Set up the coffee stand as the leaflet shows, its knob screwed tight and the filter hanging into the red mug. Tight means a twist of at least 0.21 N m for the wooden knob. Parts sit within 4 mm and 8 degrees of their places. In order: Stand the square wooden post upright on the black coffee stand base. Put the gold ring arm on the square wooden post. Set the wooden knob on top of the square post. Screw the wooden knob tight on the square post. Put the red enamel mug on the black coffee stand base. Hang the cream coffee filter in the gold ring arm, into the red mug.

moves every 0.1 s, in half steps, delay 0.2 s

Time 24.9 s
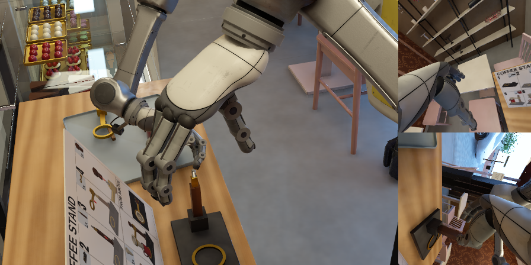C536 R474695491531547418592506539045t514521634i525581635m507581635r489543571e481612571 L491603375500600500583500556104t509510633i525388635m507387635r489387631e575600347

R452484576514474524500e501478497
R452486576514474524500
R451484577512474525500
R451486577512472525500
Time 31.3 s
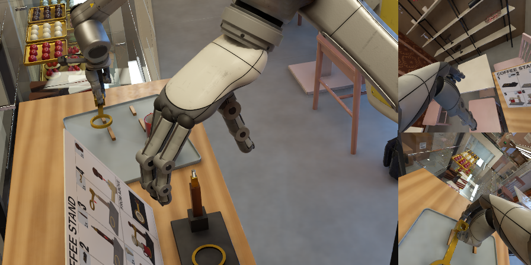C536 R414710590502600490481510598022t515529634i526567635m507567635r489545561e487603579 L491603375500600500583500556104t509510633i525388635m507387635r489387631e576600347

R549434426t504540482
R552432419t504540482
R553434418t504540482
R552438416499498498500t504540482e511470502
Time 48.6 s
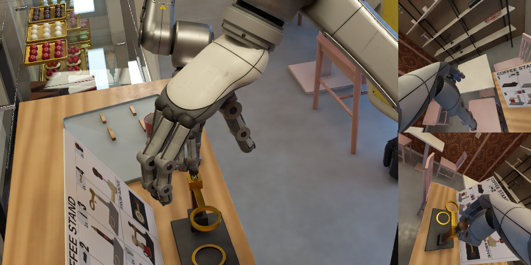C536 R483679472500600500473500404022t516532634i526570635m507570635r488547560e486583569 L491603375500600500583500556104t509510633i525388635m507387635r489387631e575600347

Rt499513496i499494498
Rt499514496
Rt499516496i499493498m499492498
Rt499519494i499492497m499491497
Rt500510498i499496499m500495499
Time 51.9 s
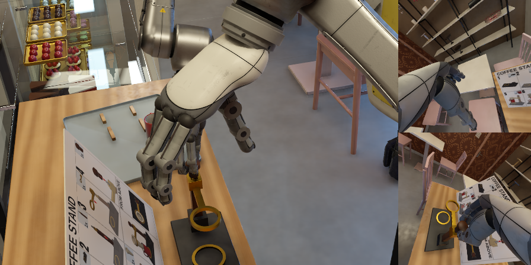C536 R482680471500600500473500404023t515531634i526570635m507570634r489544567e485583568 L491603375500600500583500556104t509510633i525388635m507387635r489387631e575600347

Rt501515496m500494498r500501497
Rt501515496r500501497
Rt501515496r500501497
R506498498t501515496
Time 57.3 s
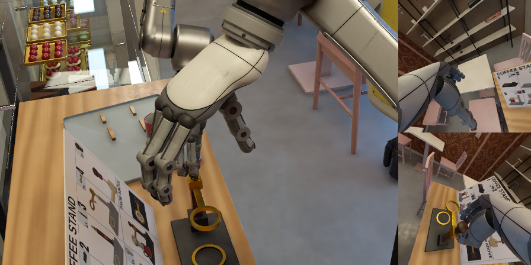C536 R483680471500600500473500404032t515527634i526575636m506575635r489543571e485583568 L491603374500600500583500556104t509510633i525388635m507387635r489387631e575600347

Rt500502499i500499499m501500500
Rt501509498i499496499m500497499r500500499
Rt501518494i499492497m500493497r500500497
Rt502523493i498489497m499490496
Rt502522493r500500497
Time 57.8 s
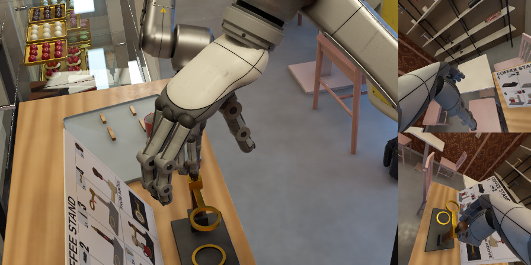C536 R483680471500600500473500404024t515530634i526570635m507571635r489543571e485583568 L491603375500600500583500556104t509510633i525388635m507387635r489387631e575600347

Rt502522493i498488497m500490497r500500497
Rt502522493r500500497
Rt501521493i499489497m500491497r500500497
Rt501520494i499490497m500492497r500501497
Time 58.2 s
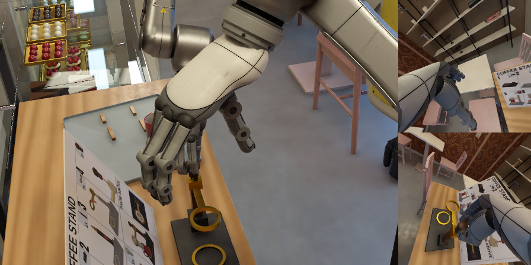C536 R483680471500600500473500404022t515532634i525569635m507570634r489543566e485583568 L491603375500600500583500556104t509510633i525388635m507387635r489387631e575600347

Rt500510498i499495499m500496499r500500499
Rt500501500i499500500m500499500r500500502
Rt500499500i499501500m500501500
Ri500501500
Ri500501500m500501500
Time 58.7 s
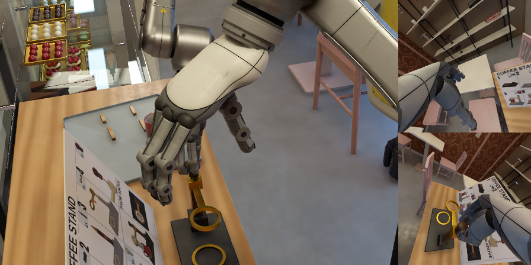C536 R483680471500600500473500404024t515530634i526569636m507570635r489543565e485583568 L491603374500600500583500556104t509510633i525388635m507387635r489387631e575600347

Rt500500499i500501500m500501500
Rt499496500i500505500m500505500
Rt499495500i500506500m500506500r500500503
Rm500504500r500500504
Rt500499500r500500504
hold
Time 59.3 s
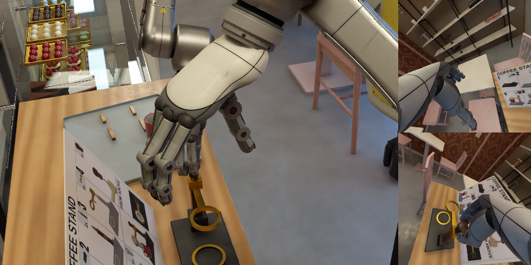C536 R483680471500600500473500404034t514525634i526575636m507576635r489543568e485583568 L491603374500600500583500556104t509510633i525388635m507387635r489387631e575600347

hold
Rr500500501
hold
Rt501503500i500496500m500497500
Rt501505500i500494500m500496500
Rm500496500
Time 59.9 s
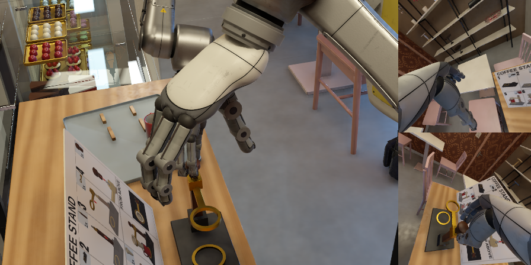C536 R483680471500600500473500404034t514525634i526576636m507576635r489544571e485583568 L491603374500600500583500556104t509510633i525388635m507387635r489387631e575600347

Rt501504500i500496500m500496500
Rt499500500i500499500m500501500
Rt500506499i500496499m500498499r500500499
Rt501515496i499492498m500494498r500500497
Rt502520494i499490497m499491497
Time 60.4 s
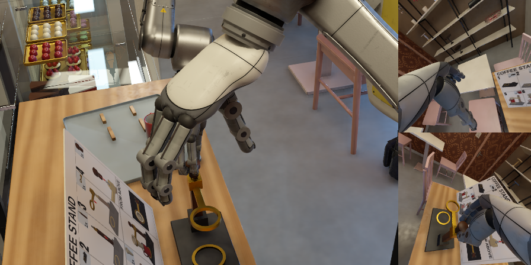C536 R483680471500600500473500404026t515529634i526570636m507572635r489544571e485583568 L491603375500600500583500556104t509510633i525388635m507387635r489387631e575600347

Rt501518494r500500497
Rt501516496r500500497
Rt501515496m500494498r500500497
Rt501514496r500500497
Rt501514497i498492498r500501497
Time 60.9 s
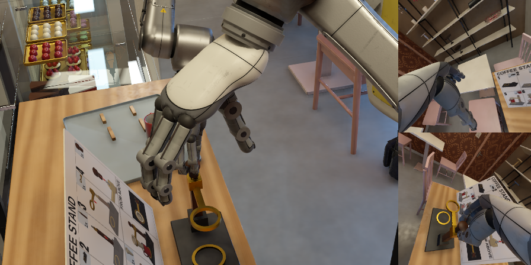C536 R483680471500600500473500404022t515531634i526568635m506570634r489544567e485583568 L491603375500600500583500556104t509510633i525388635m507387635r489387631e575600347

Rt500507498i499496499m500497499r500500499
Rt500501500i501500500m499500500r500500502
Rt500500499i500501500m500501500
Rt500499500i500501500m500501500
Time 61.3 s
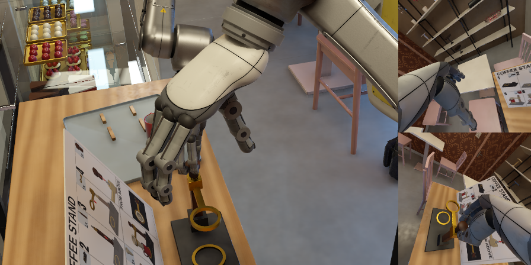C536 R483680471500600500473500404023t515530634i526569635m506570634r489544564e485583568 L491603374500600500583500556104t509510633i525388635m507387635r489387631e575600347

Ri500501500m500501500
Rt500499500i500501500m500502500
Rt499496500i500505500m500505500
Rt499495500i500506500r500500502
Rt500497500r500500504
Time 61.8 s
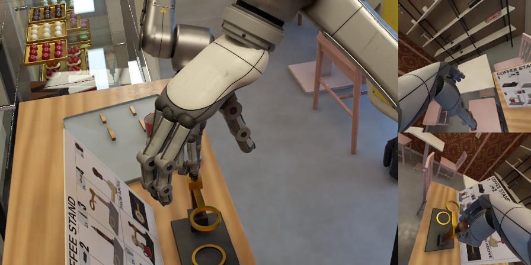C536 R483680471500600500473500404029t515528634i526571635m506573634r489544566e485583568 L491603374500600500583500556104t509510633i525388635m507387635r489387631e575600347

Ri499503500m501501501
Rm501501501r500500503
hold
hold
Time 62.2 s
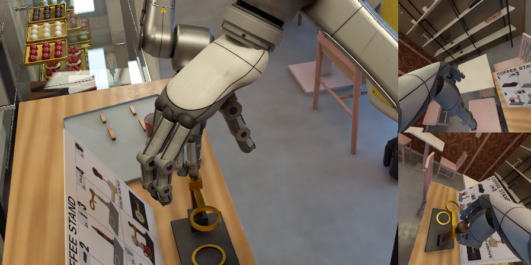C536 R483680471500600500473500404036t514525634i525577635m507576635r489544571e485583568 L491603374500600500583500556104t509510633i525388635m507387635r489387631e575600347

hold
Rt500503500i500496500m500496500
Rt501504500i500495500m500495500
Rt501504500i500495500m500495500
Rt501503501i500495500m500495500
Rt500503501
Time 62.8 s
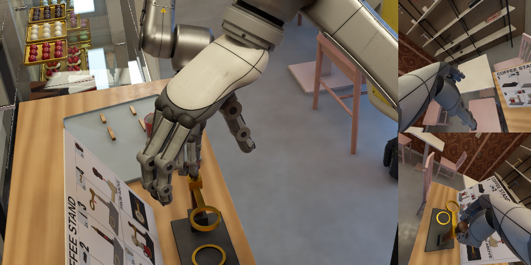C536 R483680471500600500473500404028t515528634i525572635m507572635r489544571e485583568 L491603375500600500583500556104t509510633i525388635m507387635r489387631e575600347

Rt501504500
Rt500506498i500498499m500497498
Rt501511496i499495498m500494497r500500497
Rt501511497
Rt501512497i499495499r500500497
Rt501515496i499494498m499493497r500500497
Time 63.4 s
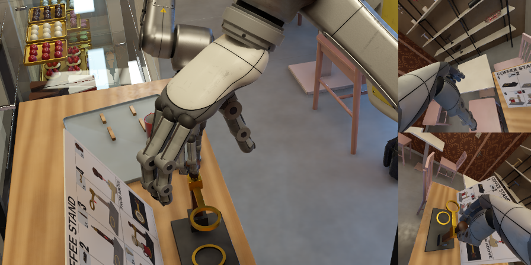C536 R483680471500600500473500404024t515530634i525569635m507570635r489544570e485583568 L491603374500600500583500556104t509510633i525388635m507387635r489387631e575600347

R504498499t500507498i500497499m500496499r500500499
Rt500499500i500500499m501500500r500500501
Ri500501500m500501500r500500502
Rt500499500m500501500
Ri500501501m500501500
Rt500499500i500502500m500502500
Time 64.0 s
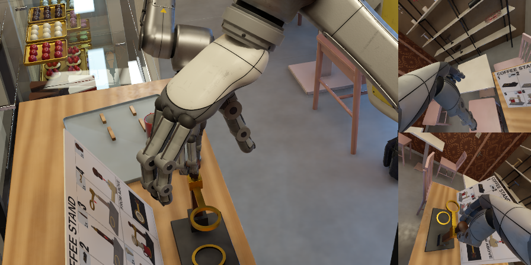C536 R483680471500600500473500404026t515528634i525570635m507571635r489544568e485583568 L491603374500600500583500556104t509510633i525388635m507387635r489387631e575600347

Rt499496500i500504500m500505500
Rm500504500
Rt500498500i500503500m500504500r500500501
Ri500502500r500500502
Ri500502500
Rr500500502
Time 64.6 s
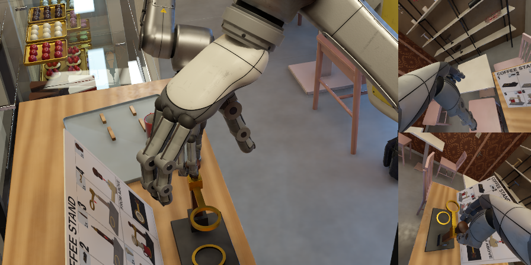C536 R483680471500600500473500404034t514525634i525574635m507576635r489544569e485583568 L491603374500600500583500556104t509510633i525388635m507387635r489387631e575600347

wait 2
Rt500503500i500498500m500497500
Rt501504500i500496500m500495500
hold
Rt500503500i500496500m500495500
Rt500503500i500496500
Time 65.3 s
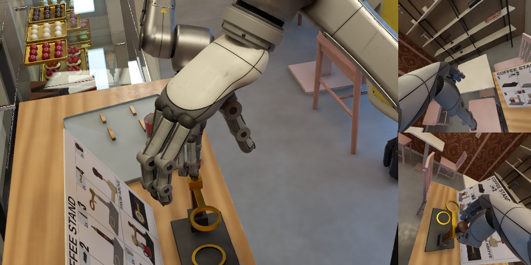C536 R483680471500600500473500404029t515528634i525573635m507573635r489544571e485583568 L491603374500600500583500556104t509510633i525388635m507387635r489387631e575600347

Rt500501500i500501500m499500500
Rt500508498i500498499m499496498r500500498
Rt501516495i499494498m499493497r500500497
Rt502520494i499492498m500491496r500500497
Rt501519494r500500497
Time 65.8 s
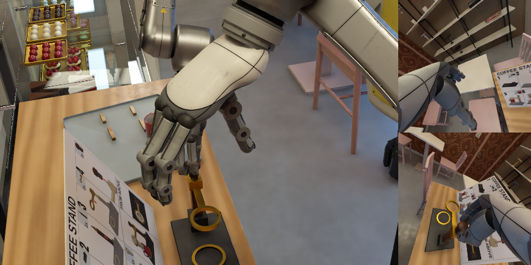C536 R483680471500600500473500404024t515530634i525571635m506570635r489544570e485583568 L491603375500600500583500556104t509510633i525388635m507387635r489387631e575600347

Rt501519495i499491498m500490497r500500497
Rt501514497i499494499m500492498r500500497
Rt501514497r500500497
Rt501514496m500493497r500501497
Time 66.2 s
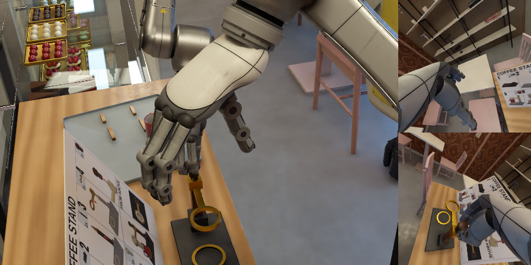C536 R483680471500600500473500404022t515532634i525569635m507569635r489544566e485583568 L491603375500600500583500556104t509510633i525388635m507387635r489387631e575600347

Rt501513496i499495498m500494497r500501497
Rt500507498i500498499m500497499r500500499
Rt500500501i501500500m500500501r500499502
Rt500499500i500501500m500501500
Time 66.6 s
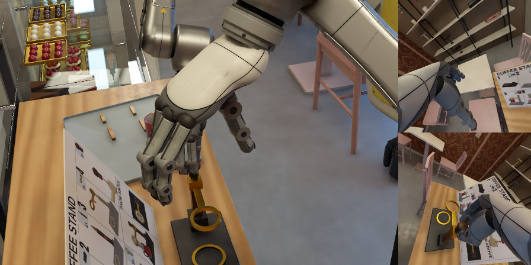C536 R483680471500600500473500404022t515531634i525569635m507569635r489545563e485583568 L491603375500600500583500556104t509510633i525388635m507387635r489387631e575600347

hold
Rt500500499i499501500m500501499
Rt500499500i500502500m500501500
Rt499496500i500505500m500506500
Rt499495500r500500503
Rt499497500r500500505
Ri500502500r500500505
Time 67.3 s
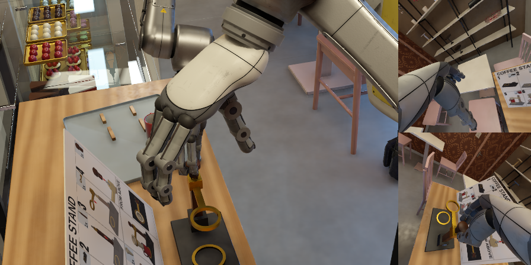C536 R483680471500600500473500404029t515528634i525572635m507572635r489544565e485583568 L491603374500600500583500556104t509510633i525388635m507387635r489387631e575600347

hold
Rr500500502
Ri500500501
hold
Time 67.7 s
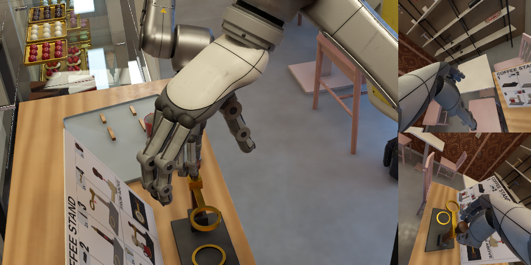C536 R483680471500600500473500404036t514524634i525577635m507577635r489544571e485583568 L491603375500600500583500556104t509510633i525388635m507387635r489387631e575600347

Rt501504500i500499500m500497500
Rt501505500i500495500m500496500
Ri500495500m500496500
Rt501504500i500495500m500496500
Rt501504500i500496500m500496500
Rt500504499i500498499m500499499
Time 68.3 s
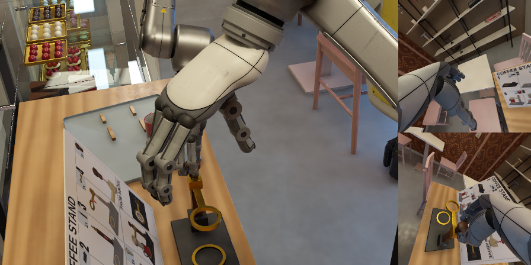C536 R483680471500600500473500404028t515529634i525572636m507573635r489544571e485583568 L491603375500600500583500556104t509510633i525388635m507387635r489387631e575600347

Rt501512496i499495498m500496498r500500497
Rt502521493i499491497m499492496
Rt502522493i499490497m499491497r500500497
Rt502521493i499489497m499491497r500500497
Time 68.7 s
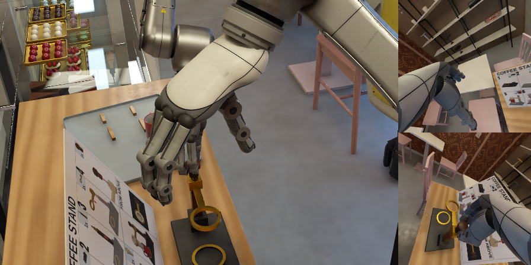C536 R483680471500600500473500404023t515531634i525570635m507571634r489544570e485583568 L491603375500600500583500556104t509510633i525388635m507387635r489387631e575600347

Rt502521493m500491497r500500497
Rt501521493r500500497
Rt501521493r500501497
Rt501511497i499495498m500496498r500500499
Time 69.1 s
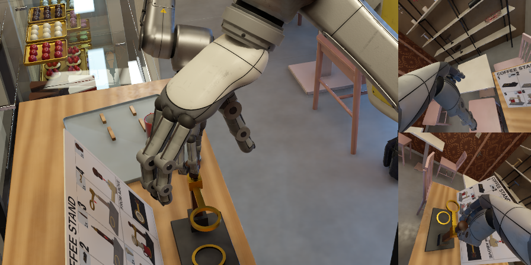C536 R483680471500600500473500404021t516532633i526569635m506570634r489544565e485583568 L491603375500600500583500556104t509510633i525388635m507387635r489387631e575600347

Rt500501500i499500500m499500500r500500502
Rt500499500i500501500m500501500
Rm500501500
Rt500500499i500501500m500501500
Ri500501500m500501500
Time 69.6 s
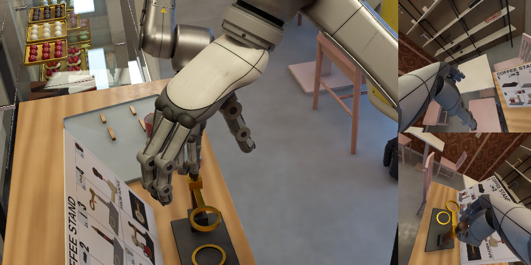C536 R483680471500600500473500404025t515529634i526570635m506571634r489544566e485583568 L491603374500600500583500556104t509510633i525388635m507387635r489387631e576600347

Rt500497500i500504500m500504500
Rm500503500
hold
Ri500502500m500501500r500500502
Rt500499500i500502500r500499503
Rm501502501r500500504
